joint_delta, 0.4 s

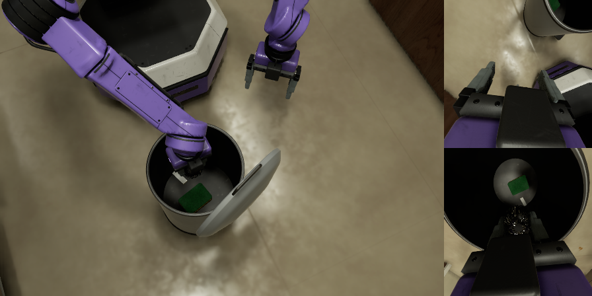R joints 103 0 30 67 -28 -54 52, 568 -81 338, 0 0 -100, 3 -100 0, 49. L joints 136 9 13 112 -24 -23 -4, 485 171 422, 14 -11 -98, -64 -77 0, 94. Torso joints 305. Camera 862 -158 1278, -30 17 -94, 42 91 3

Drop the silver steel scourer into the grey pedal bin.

R482491493483492515496498 L500501500500500499500500
